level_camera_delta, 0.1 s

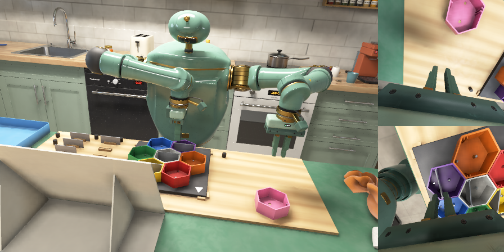R -13 446 856, 1 100 0, -13 0 -99, 14. L 314 415 722, 0 100 0, -99 0 12, 18. Base. Camera 531, 3 42 91, 100 -6 0

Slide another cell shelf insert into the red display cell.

R452493509500500500500 L499500500500500500500 B500500500
